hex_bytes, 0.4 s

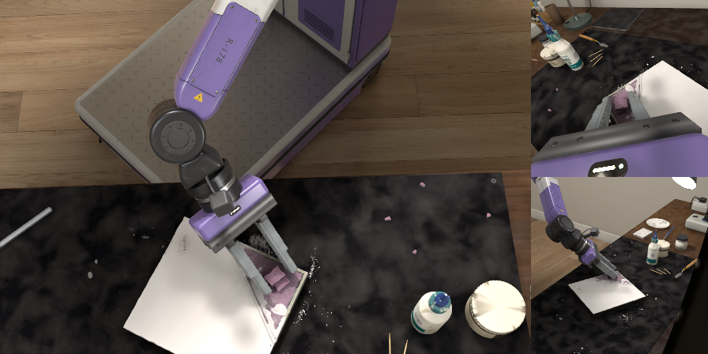R -31 973 264, 47 68 -56, -77 0 -64, 38. Camera 1017, -4 92 39, 100 5 0

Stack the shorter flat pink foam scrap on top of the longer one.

87F8007418008008007E3
